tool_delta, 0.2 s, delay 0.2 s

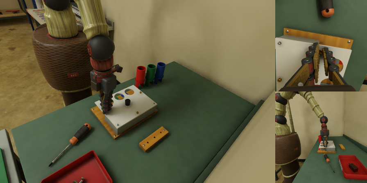R -99 496 465, 0 100 0, -80 0 60, 8. Base. Camera 581, 6 64 76, 100 -9 0

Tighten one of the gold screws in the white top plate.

R499500500500500610499 B500500500
